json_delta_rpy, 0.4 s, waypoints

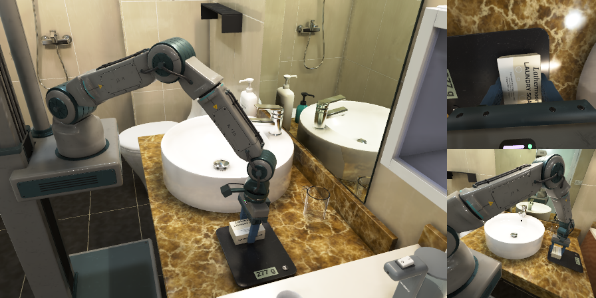R 502 -362 36, -13 0 -99, 0 100 0, 60. Camera 210 -1033 730, 26 82 -50, 95 -30 1

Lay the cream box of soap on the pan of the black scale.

{"arm": {"position": {"x": 0.1, "y": 0.0, "z": 0.4}, "rotation": {"roll": -0.1, "pitch": 0.0, "yaw": 0.0}, "grip": 0.45}}
